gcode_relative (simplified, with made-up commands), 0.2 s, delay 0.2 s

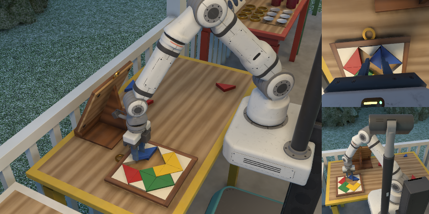R 437 325 52, 0 0 -100, -6 -100 0, 33. Base. Camera -35 1140 960, 34 -73 -60, -91 -42 -1

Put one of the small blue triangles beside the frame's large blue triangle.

G91 G1 X0.7 Y-1.3 Z-2.0 A0.0 B0.0 C0.0 S29.1
